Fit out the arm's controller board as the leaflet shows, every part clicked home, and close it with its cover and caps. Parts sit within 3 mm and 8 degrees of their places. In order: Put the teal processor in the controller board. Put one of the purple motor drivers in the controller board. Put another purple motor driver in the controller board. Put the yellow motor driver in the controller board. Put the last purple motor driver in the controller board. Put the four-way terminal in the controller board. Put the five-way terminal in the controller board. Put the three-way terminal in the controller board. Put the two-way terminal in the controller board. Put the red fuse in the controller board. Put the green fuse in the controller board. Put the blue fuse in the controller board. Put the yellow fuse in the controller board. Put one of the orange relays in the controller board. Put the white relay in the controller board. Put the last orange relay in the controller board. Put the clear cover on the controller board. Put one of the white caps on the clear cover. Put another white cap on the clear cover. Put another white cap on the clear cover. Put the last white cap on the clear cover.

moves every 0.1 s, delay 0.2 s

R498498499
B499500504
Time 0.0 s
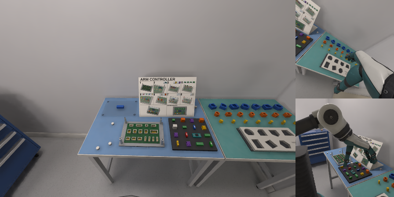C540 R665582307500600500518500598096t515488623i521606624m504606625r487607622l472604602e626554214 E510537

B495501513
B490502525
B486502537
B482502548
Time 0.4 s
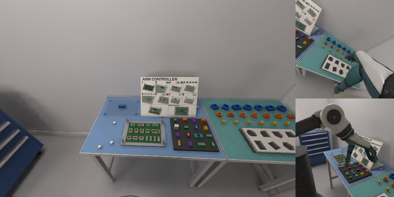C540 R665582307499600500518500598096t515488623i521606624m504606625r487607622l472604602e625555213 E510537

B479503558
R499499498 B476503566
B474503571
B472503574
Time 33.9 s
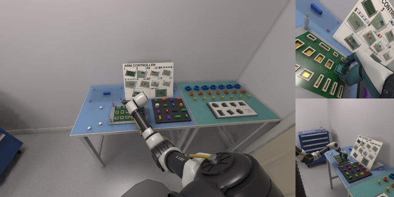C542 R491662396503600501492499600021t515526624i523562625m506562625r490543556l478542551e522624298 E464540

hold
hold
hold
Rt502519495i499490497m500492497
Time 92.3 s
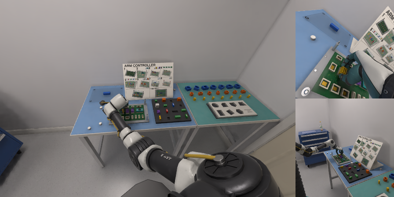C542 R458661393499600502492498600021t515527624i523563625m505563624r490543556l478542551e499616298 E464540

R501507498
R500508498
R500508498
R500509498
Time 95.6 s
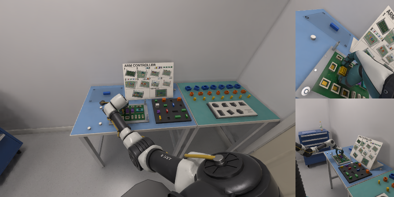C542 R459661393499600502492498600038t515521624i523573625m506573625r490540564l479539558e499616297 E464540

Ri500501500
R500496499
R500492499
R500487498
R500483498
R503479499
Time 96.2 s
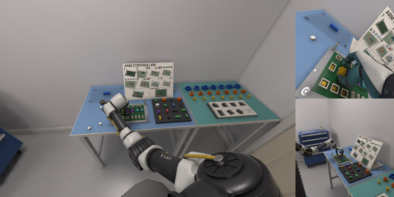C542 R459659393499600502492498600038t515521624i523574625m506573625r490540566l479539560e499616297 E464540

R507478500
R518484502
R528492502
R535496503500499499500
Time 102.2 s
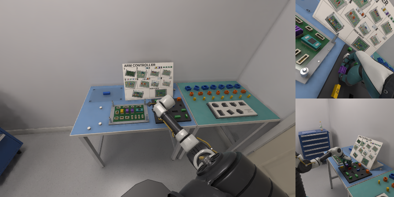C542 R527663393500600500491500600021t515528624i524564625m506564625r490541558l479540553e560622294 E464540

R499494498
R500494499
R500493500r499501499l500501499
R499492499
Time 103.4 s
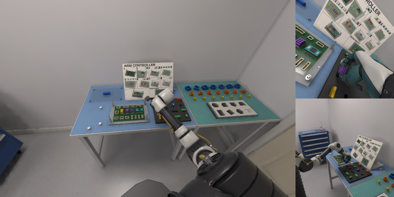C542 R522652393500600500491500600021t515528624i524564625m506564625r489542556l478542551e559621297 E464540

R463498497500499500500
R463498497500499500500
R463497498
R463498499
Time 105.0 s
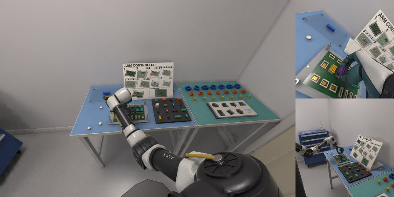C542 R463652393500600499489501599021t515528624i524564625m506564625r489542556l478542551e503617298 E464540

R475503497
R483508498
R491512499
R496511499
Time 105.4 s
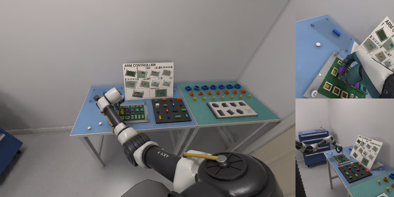C542 R452653392500600499489501599021t515528624i524564625m506564625r489542556l478542551e495611299 E464540

R499508499
R500505498
hold
hold
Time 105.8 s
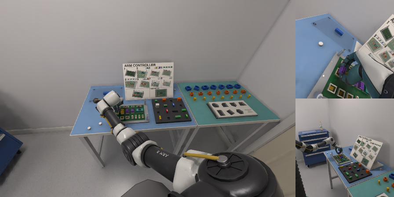C542 R450658392500600499489501599021t515528624i524564625m506564625r489542556l478542551e493610299 E464540

hold
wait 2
R500500499
R500501499501500499500
R500501498
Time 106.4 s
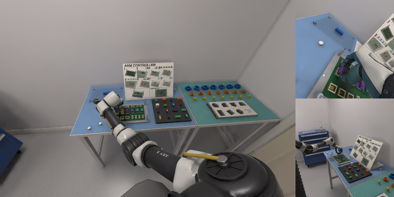C542 R450658392500600499489501599021t515528624i524564625m506564625r489542556l478542551e494610299 E464540

hold
hold
R500499499
hold
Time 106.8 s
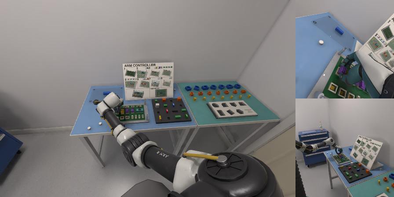C542 R450659392501600500489500599021t515528624i524564625m506564625r489542556l478542551e493611298 E464540

R500500499
R500500499
hold
R500500500
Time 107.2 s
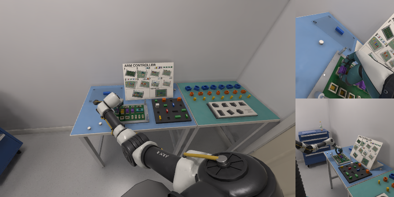C542 R450660392501600500489500599021t515528624i524563625m506564625r489542556l478542551e493611299 E464540

R500500500t502530489i497485495m500487495
R500501500
R500498499
hold
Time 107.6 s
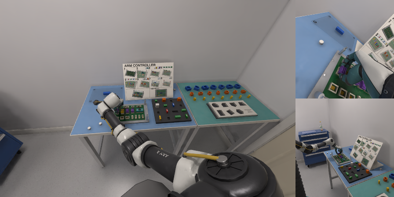C542 R450660392501600500489500599021t515527624i524563625m506564625r489542556l478542551e493610299 E464540

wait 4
R500499499
R500502498
R500505498
R500507498
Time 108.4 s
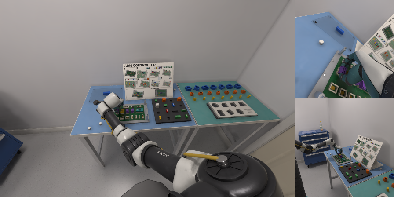C542 R450660392501600500489500599021t515528624i523563625m506564625r489542556l478542551e493610299 E464540

R500507498
R501507498
R501508498
R501508498
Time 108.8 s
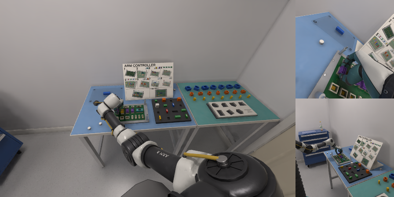C542 R450661393501600500489500599021t514528624i523563625m506564625r489542556l478542551e493610299 E464540

R501508498
R501507498
R501507498
R501508498t504530488
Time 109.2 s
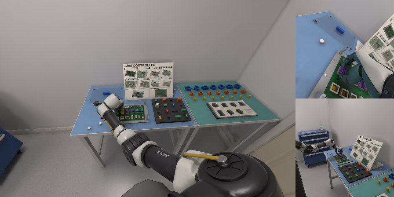C542 R450662393500600500489500599021t514527624i523563625m506564625r489542556l478542551e493610299 E464540

R501509498
hold
R501509498
R501510498
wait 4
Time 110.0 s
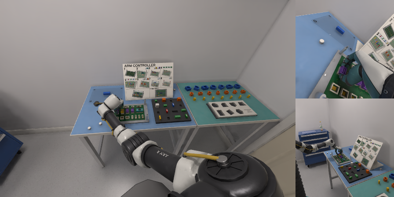C542 R449662393500600501489499599021t514527624i523563625m506563625r489542556l478542551e493610300 E464540

R501507498
R501504498
R501502498
R501500498
R501498498t505531488
R501497498
hold
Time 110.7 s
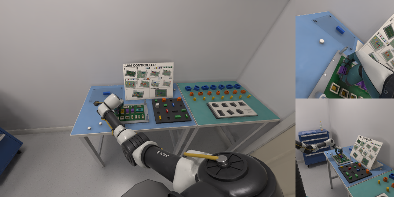C542 R450662392501600500489500599021t514527624i523563625m506563625r489542556l478542551e494610299 E464540

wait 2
Rt502516496i499492498m500493498
Rt500499500i500499500m500499500
Rt500498500i500502500m500502500
Rt500496500i500504500m500504500
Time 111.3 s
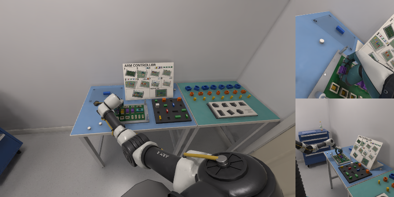C542 R450662392501600500489500599022t515527624i523564625m506564625r489542556l478542551e494611298 E464540

Rt500494500i500508500m500508500r500499502l500499501
Ri500507500m500508499r501497503l501498505
Rt500497501m500505500r500498506l500499503
Rm500501500r500499504l501499505
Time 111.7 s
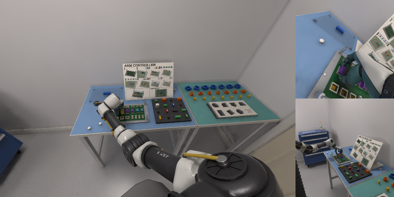C542 R450662392501600500489500599031t515523624i524568625m507569626r489542556l478542551e494611298 E464540

Rt500501500r500500503l501499504
Rr500500502
Rr500500502l500499502
Rr500500502
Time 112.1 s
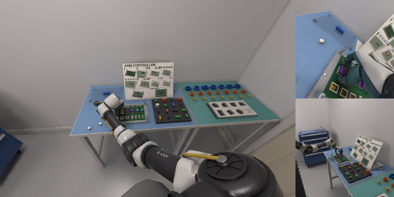C542 R450662392501600500489500599038t515520625i524573625m507573625r490540562l479540557e494611298 E464540

Rr500500502l500500501
Rt500504500i500495500m500495500r500500502
R500496499
R500495499t500504500
R500492499t500503499m500498499
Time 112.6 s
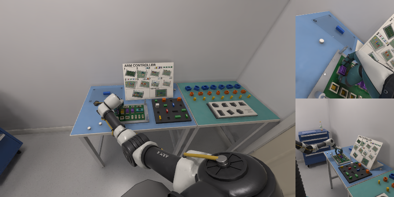C542 R450662392501600500489500599033t515523624i524571625m507570625r490540565l478539559e494611298 E464540

R500489499t501511498i499495499m500495498r500501498l500500498
R500485498t501517496i499492498m499492497r500500497l501500497
R500481498r500500497
R502480498t499492502i501504501m500504502r500500502l500500502
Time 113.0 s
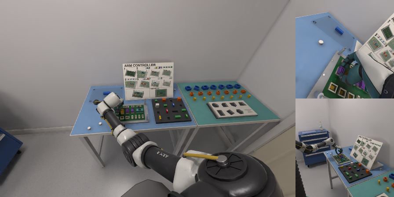C542 R450659392501600500489500599020t516530623i523566625m507565624r490540565l478539558e494611298 E464540

R506481499r500500502l500500502
R515486500r500500502
R525492501r500500501l500500501
R533497503
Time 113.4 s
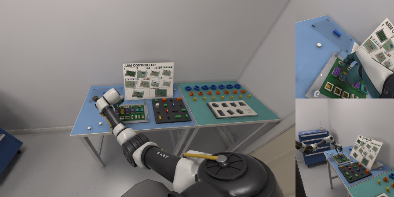C542 R452652392501600500489500599024t515528624i524567625m506567625r490540565l479539559e494611298 E464540

R537499504500501500500
R538499504
R538499504
R538498503
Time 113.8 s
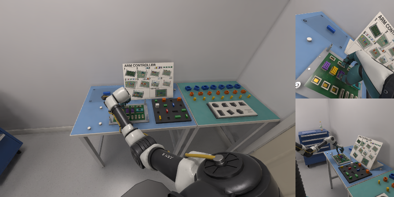C542 R465651393501600500490500599027t515526624i524568625m506567625r490540566l478539560e501616298 E464540

R538498502
R538498502
R538498502500501500500
R538499502
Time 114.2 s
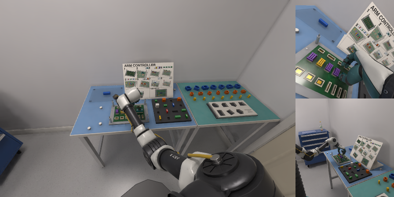C542 R481651395501600500490500599027t515526624i524568625m506568625r490540566l478539560e513621299 E464540

R538500501
R538499501
R538498502
R539497502
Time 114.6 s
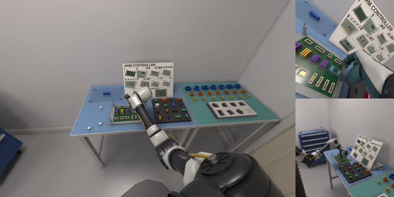C542 R496651396500600500491500600027t515526624i524568625m506568625r490540566l478539560e527623299 E464540

R539498502
R538498502
R538499502
R538498501
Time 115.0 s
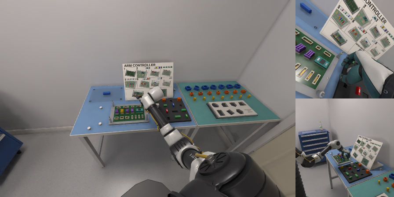C542 R512651397501600500491500600027t515526624i524568625m506568625r490540566l478539560e542623300 E464540

R537498500500500501500
R538497501
R539498502
R539498501
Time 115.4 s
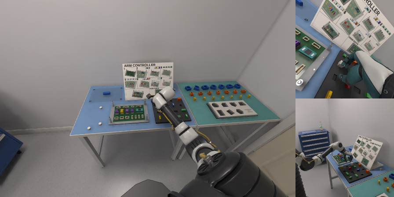C542 R528651397500600500491500600027t515526624i524568625m506568625r490540566l478539560e559619300 E464540

R539498500
R538497501
R538498501
R537499501
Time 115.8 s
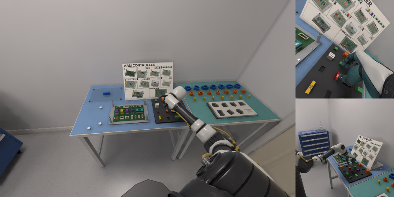C542 R543651398500600500491500600027t515526624i524568625m506568625r490540566l478539560e576610299 E464540

R537501501
R534501500
R532501498
R529502497
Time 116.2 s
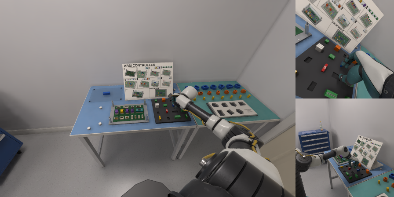C542 R559652399500600500491500600027t515526624i524568625m506568625r490540566l478539560e589598299 E464540

R526504497
R522505498
R517506498
R512506498
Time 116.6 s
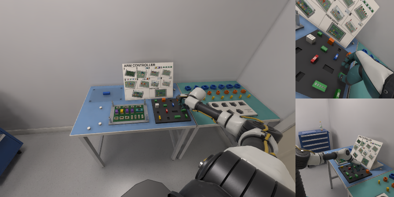C542 R570654398500600500491500600027t515526624i524568625m506568625r490540566l478539560e596588298 E464540

R508505497
R504503498
R502502498
hold
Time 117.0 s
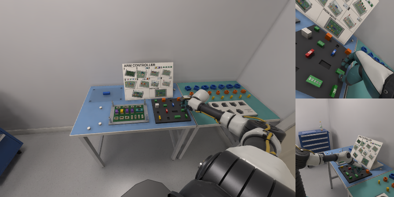C542 R575657398500600500491500600027t515526624i524568625m506568625r490540566l478539560e598586298 E464540

R500499498
hold
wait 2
R499499499500500497500
R498500500501500493500
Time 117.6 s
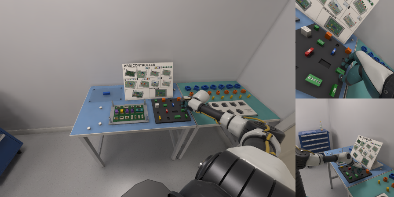C542 R576658398500600500491500600027t515526624i524568625m506568625r490540566l478539560e597587297 E464540

R497502500501500490500
R496504500501500489500
R497506499501500493500
R498507499
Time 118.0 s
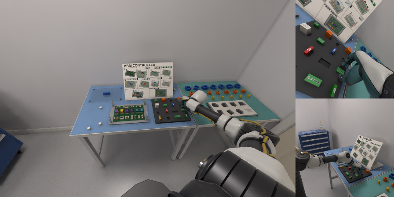C542 R575659398508600501491500600027t515526624i524568625m506568625r490540566l478539560e595592297 E464540

R500507499
R500505500
hold
hold
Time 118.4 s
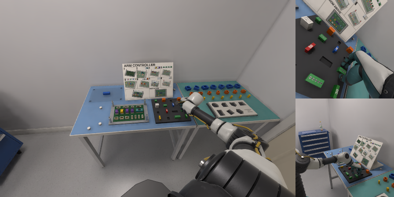C542 R575662398514599501491500600027t515526624i524568625m506568625r490540566l478539560e591598296 E464540

hold
Rt500506500i500495500m500495500
hold
Ri500495500m500495500
Rt500505500i500494500m500495500
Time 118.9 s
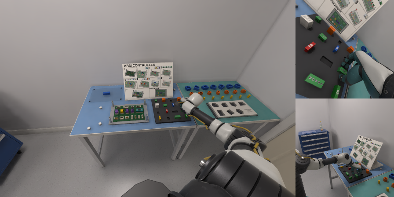C542 R575663398514599501491500600025t515527624i524567625m506567626r490540566l478539560e590599296 E464540

Rt500499500i500495500m500495500
Rt500499500i500494500m500494500
Rt500503499i500499499m500499499
R499499499t501516495i499495498m500496497r500500499l500500499
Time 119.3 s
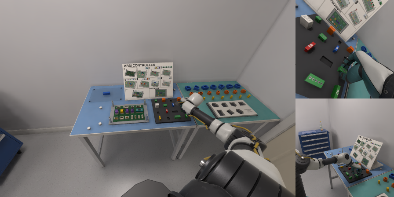C542 R575663398514599501491500600014t515531625i524560626m506560626r490540566l478539560e590599296 E464540

Rt503528490i498491496m499492495r500500497l501500497
Rt504532486i497486494m499486493
Rt504530487i497485494r500500497l501501497
Rr500500497l501501497
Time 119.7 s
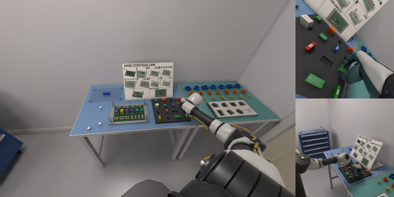C542 R575663398514599501491500600011t515533624i524559625m506559625r490540565l479539558e590600296 E464540

hold
Rr500500497l500500498
hold
Rr500501497l500500498
